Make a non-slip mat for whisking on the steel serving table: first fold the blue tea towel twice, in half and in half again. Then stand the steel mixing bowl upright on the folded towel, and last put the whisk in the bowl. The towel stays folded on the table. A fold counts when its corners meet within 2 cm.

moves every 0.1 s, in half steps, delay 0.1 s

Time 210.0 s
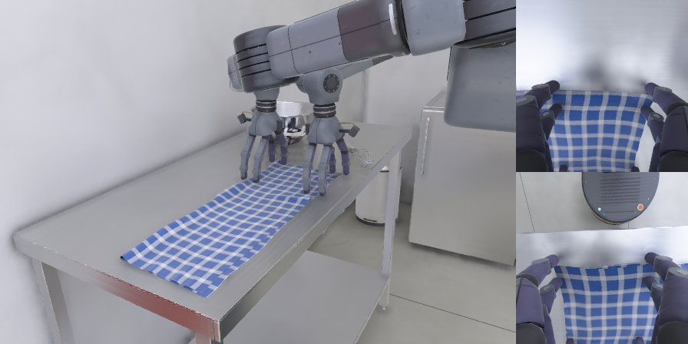C521 R545607518506600497446501416142t522419676i522581676m478585675r478416676e627512575 L501607546494600504553499585141t522580676i522420676m478418676r478581676e504518440

R506464513i500489500m500487501r500512500 L507468511t500490500i500511500m500512500r500487500
R514468523t500506500i500490500m500488500r500511500 L513466522500500500500t500494500i500511500m500512500r500488500
R523476528499498502500t500503500i500489500m500488500r500512500 L520472529t500496500i500511500m500512500r500488500
R522478532t500504500i500489500m500489500r500512500 L522478532498500499500t500496500i500511500m500512500r500488500
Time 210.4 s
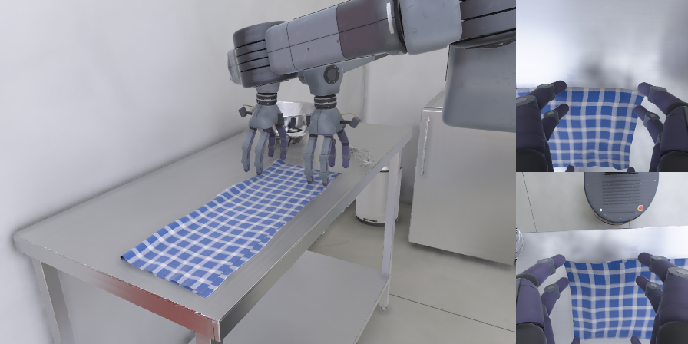C521 R547601522506600497446501416118t522431676i522568676m478569676r478431676e632510575 L503601549495600504553499585116t522568676i522433676m478433676r478567676e505515442

R520478533t500506500i500490500m500488500r500512500 L520480533t500494500i500511500m500512500r500488500
R518478532t500508500i500489500m500488500r500512500 L518480532t500492500i500511500m500512500r500488500
R517480529502500501500t500509500i500489500m500488500r500512500 L517482529t500491500i500512500m500511500r500488500
R517484526t500509500i500490500m500495500r500505500 L517482526500500500500t500491500i500505500m500505500r500495500
